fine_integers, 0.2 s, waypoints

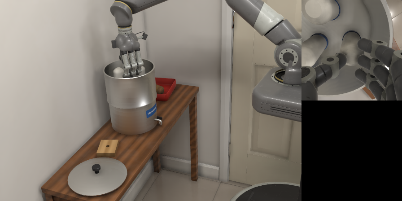R 714 153 964, 0 0 -100, -87 50 0, 17, tips 0 -21 176, 30 18 179, 0 20 178, -30 18 179. Base. Camera -245 1401 1640, 50 -73 -47, -84 -53 -7
71437,15277,96355,-15720,27172,54,1738,0,-2086,17606,3034,1779,17852,0,1982,17794,-3034,1754,17854,0,0,0

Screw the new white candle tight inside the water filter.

71485,15242,95316,-14892,27673,8,1258,0,-1834,17563,3034,1175,17803,0,1883,17804,-3034,1150,17805,-9,1,-1
